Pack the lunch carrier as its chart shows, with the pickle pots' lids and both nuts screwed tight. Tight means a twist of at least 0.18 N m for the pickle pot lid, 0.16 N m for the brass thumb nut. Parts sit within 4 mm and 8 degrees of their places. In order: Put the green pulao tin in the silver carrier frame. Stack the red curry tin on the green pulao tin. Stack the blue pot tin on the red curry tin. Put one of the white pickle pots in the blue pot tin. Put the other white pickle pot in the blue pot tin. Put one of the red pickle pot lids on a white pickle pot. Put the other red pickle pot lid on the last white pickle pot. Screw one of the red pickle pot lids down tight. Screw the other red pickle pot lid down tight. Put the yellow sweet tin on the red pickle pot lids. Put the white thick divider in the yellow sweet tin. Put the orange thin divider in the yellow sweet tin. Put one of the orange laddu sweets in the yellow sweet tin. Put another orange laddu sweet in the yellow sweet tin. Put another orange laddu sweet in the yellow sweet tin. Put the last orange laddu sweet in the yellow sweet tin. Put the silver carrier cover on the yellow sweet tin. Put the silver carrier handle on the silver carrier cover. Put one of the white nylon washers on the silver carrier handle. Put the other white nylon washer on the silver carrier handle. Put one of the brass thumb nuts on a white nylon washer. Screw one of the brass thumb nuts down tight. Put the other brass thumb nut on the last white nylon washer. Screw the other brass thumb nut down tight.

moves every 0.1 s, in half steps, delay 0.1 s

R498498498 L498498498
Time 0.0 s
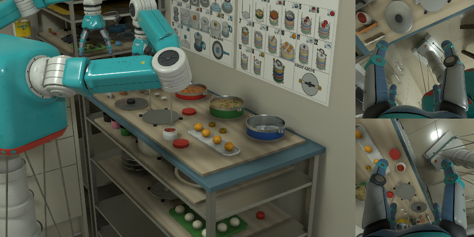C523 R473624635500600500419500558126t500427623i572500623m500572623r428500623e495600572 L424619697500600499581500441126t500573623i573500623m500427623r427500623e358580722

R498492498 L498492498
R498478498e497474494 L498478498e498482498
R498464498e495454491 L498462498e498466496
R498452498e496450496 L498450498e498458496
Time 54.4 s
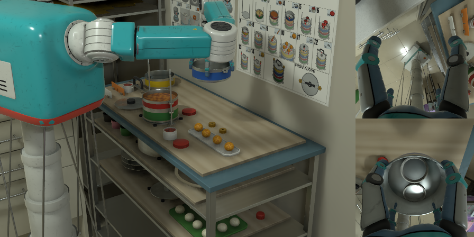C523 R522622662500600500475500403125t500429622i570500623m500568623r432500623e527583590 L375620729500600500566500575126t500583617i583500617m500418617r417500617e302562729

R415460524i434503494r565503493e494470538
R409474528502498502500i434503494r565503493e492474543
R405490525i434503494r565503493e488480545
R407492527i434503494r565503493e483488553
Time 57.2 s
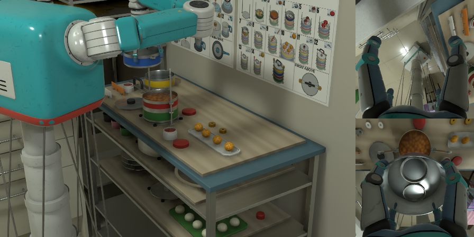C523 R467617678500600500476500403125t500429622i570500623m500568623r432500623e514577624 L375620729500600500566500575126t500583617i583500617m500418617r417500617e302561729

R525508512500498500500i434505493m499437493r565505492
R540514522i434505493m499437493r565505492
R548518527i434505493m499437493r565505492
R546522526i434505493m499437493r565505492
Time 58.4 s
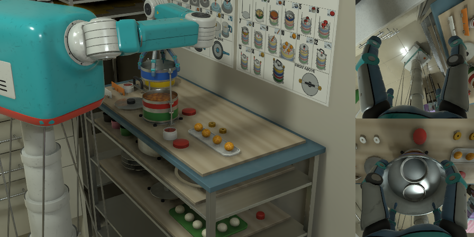C523 R480635686500600500477500403125t500429622i570500623m500568623r432500623e515586622 L375620729500600500566500575126t500583617i583500617m500418617r417500617e302561729

R498562498i434505493m499437493r565505492
R498560498500498498500i434505493m499436493r565505492
R498548498t500533504i434505493m499437493r565505492
R498532498i434505493m499437493r565505492
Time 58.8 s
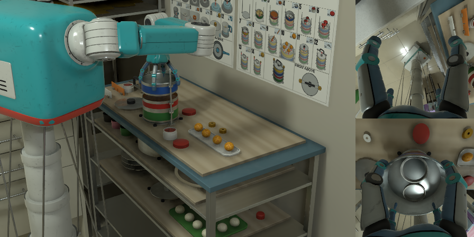C523 R480648686501600500478500403125t500429622i570500623m500568623r432500623e514593622 L375620729500600500566500575126t500583617i583500617m500418617r417500617e302561729

R498520496i434505493m499437493r565505492
R498510496i434505493m499437493r565505492
R498502498i434505493m499436492r566505492
Ri434505493m499436492r566505492
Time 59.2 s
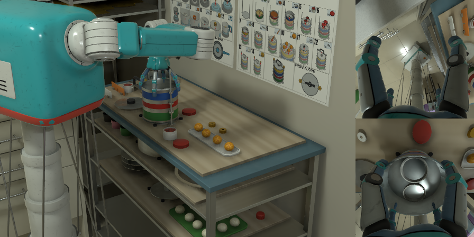C523 R480651686501600500477500403125t500429622i570500623m500568623r432500623e514595621 L375620729500600500566500575126t500583617i583500617m500418617r417500617e302561729

Ri434505493m499437493r566505492
R498500496i434505493m499437493r566505492
R498500496502500500500t500517504i465503504m499467503r535503503
Rt500501500i500500501m500500501r500500501
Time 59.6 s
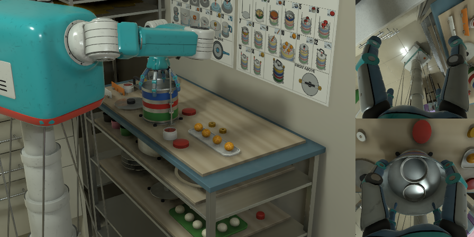C523 R480651686500600500477500403126t500428622i570500623m500568623r431500623e514595621 L375620729500600500566500575126t500583617i583500617m500418617r417500617e302561729

R498498498t500499500i501500500m500501500r499500500
Rt500498501i502500501m500502501r498500501
R498496498t500497500i502500500m500502500r498500500
Rt500494498i505500498m500506498r494500498
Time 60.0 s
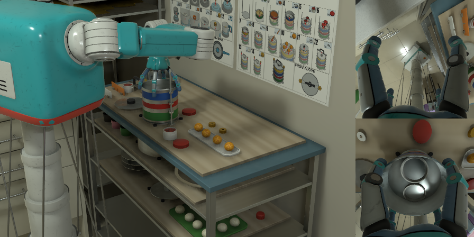C523 R480651686501600500477500403126t500424621i576500622m500573623r426500622e514595621 L375620729500600500566500575126t500583617i583500617m500418617r417500617e302561729

R498494498t500491494i509500494m500511494r489500494
Ri510500493m500512492r488500492
R500482498t500496497i506500496m500507495r494500495
R500460498i501500499m500502498r498500498
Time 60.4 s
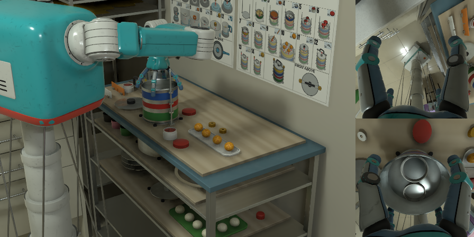C523 R480650686500600500477500403126t500416616i584500616m500583617r416500616e514594621 L375620729500600500566500575126t500583617i583500617m500418617r417500617e302561729

R500436500t500501501r501500501
R500412500
R500398500t500501501i499500501
R500396500500500502500
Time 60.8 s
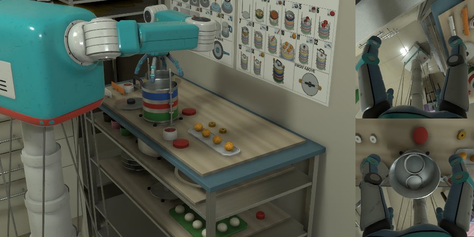C523 R480633686501600501478501403126t500417617i583500617m500583616r417500617e515585622 L375620729500600500566500575126t500583617i583500617m500418617r417500617e302561729

R500410500m500500501
R500434500
R498458498
R498480498
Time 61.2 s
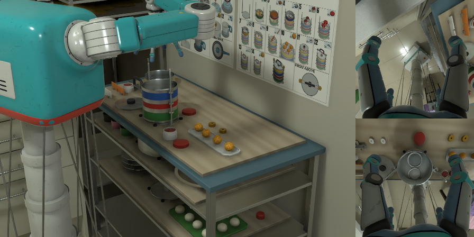C523 R480618686500600500478500403126t500417617i583500617m500583617r417500617e515578622 L375620729500600500566500575126t500583617i583500617m500418617r417500617e302561729

hold
hold
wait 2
B500500494
B499500483
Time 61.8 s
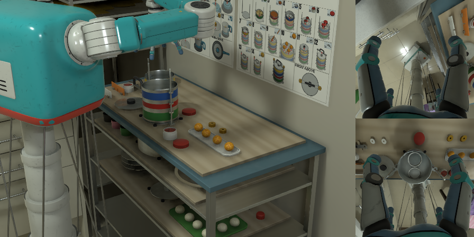C523 R480618686500600500478500403126t500417617i583500617m500583617r417500617e515578622 L375620729500600500566500575126t500583617i583500617m500418617r417500617e303561730

B499500469
R500496496 L500496496 B499499457
B498498447
R502498500 B498496439
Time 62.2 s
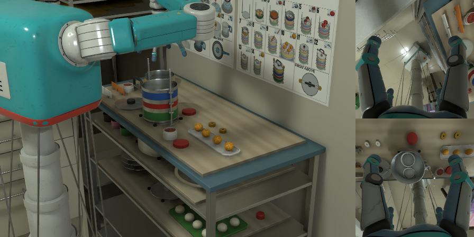C523 R486618676500600500468500405126t500417617i583500617m500583617r417500617e514578607 L385619730500600500573500568126t500583617i583500617m500418617r417500617e316561739

R500496498 B498495432
B498492428
R500496498500502500500 L500498498500502500500 B498490424
B497488425
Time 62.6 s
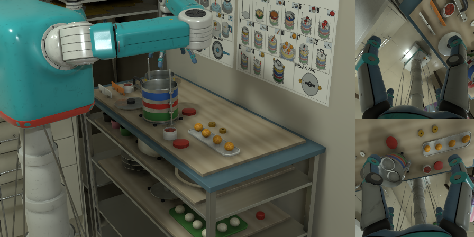C523 R495618656500600500449500414126t500417617i583500617m500583617r417500617e508577582 L408619729500600500586500551126t500583617i583500617m500418617r417500617e343561753

L502496500 B497485428
L498496500 B497482431
B497479438
B497477445
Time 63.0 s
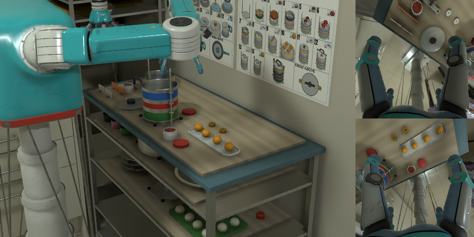C523 R501618633500600501432500427126t500417617i583500617m500583617r417500617e498578559 L431619724500600500595500532126t500583617i583500617m500418617r417500617e371561761

B498475451
R498498500 B499473461
B500472472
B502471481
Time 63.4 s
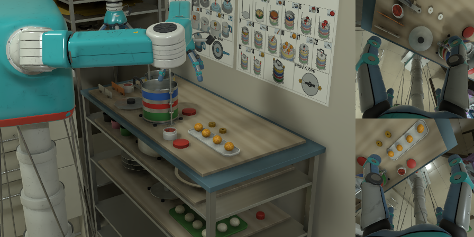C523 R501618621500600501424500435126t500417617i583500617m500583617r417500617e490578549 L442620719500600500598500520126t500583617i583500617m500418617r417500617e385561762

L494496499
R498496500500498500500
L498498500500498500500
hold
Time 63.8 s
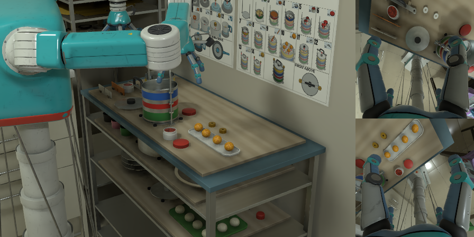C523 R501618618500600500422500437126t500417617i583500617m500583617r417500617e489577547 L444619717500600500598500518126t500583617i583500617m500418617r417500617e387561762

L496496500
hold
hold
hold
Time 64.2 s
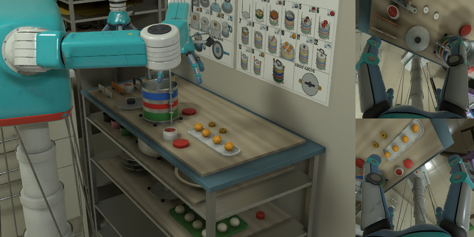C523 R500618618500600500422500437126t500417617i583500617m500583617r417500617e489578547 L444619717500600500598500518126t500583617i583500617m500418617r417500617e387561762

B500500500
Lt500498501i503500499m500502501r497500499
L494496495t500494503i505500497m500505503r495500497
R499498506500498500500 L496498504500498500500t500491505i509500495m500508505r491500495
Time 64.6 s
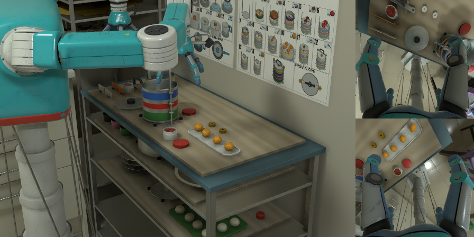C523 R499618616500600500422500438126t500417617i583500617m500583617r417500617e487577546 L444619716500600500599500517126t500582618i584500617m500418618r416500617e388561762

R501500508 L495500506t500492505i511500493m500508505r489500493
hold
R494496495 L496496496i505500496m500504502r495500496
R499496494 L502498496500502500500
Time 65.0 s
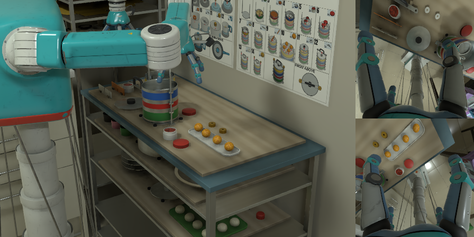C523 R500618619500600500423500436126t500417617i583500617m500583617r417500617e489577548 L443619718500600500598500519126t500574623i595500609m500426622r405500609e386561762

R502498496500502500500 L506498499
R499498492 L507498493500502500500t500494500m500506500
R493494471 L510496477500508500500t500488500m500513500
R489490447 L522498456498514500500
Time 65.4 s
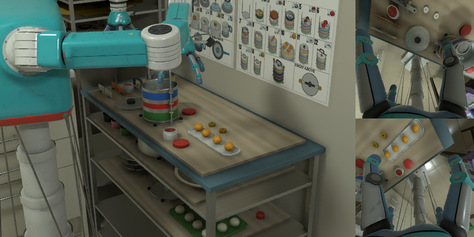C523 R500618617500600500422500437126t500417617i583500617m500583617r417500617e489577545 L445620717499600500598501517126t500570624i596500609m500430623r404500609e390562762

R487490422 L538500433498520502500t500490500m500511500
R485488406 L550500420496526504500t500493500m500511500
R484486396 L552498414496528502500t500494500m500512500
R482484396 L552498412496528502500t500495500m500512500
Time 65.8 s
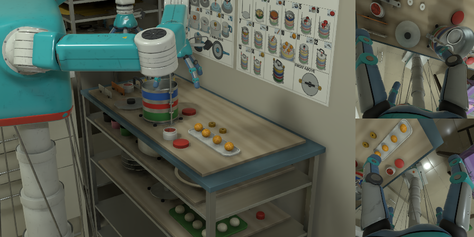C523 R498616599500600501422500437126t500417617i583500617m500583617r417500617e484576526 L454620702497600498600503500099t500557624i596500609m500445623r404500609e409565756

R482484396 L553498410496528502500t500494500m500512500e592508444
R483486398 L552500412494528501500t500493500m500512500e582504439
R483486400 L552500412494530499500t500492500m500511500
R482486408 L552500412494530499500t500492500m500505500
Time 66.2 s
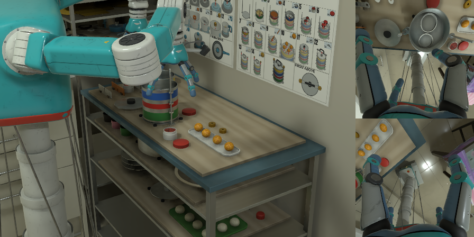C523 R494614576500600501422501437126t500417617i583500617m500583617r417500617e472573505 L466621682495600495598504478078t500550624i596500609m500458623r404500609e428567742

R487488428 L552498412494528499500t500492500m500504500
R492492453498500500500 L552498412494528499500t500493500
R496496478 L552500412494528499500t500499499m500504499
L552500412494528499500t500489497i497500502m500519495r502500502
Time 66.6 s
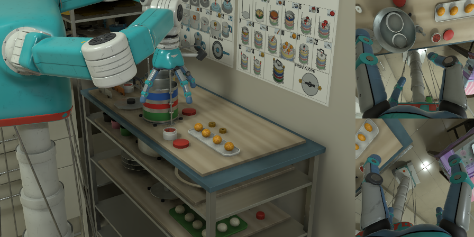C523 R492613563501600500422500437126t500417617i583500617m500583617r417500617e463570496 L478621662493599492590503457065t500541624i596500609m500463623r404500609e442570724

L550500416494528499500t500495500i501500500m500501500r499500500
L545500424494524499500t500488498i499500501m500513497r502500501
L536504439496518498500t500500501i502500499m500491502r500500499
L524512460496514498500r499500499
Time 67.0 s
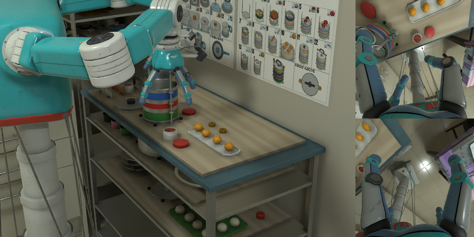C523 R492613563500600500422500437126t500417617i583500617m500583617r417500617e463570497 L489622644490599489580501440046t500532622i596500609m500473621r406500610e449572706

L510532481t500504501m500491502r498500498
L503554494r498500498
L498572500r497500497
L498582502r498500498
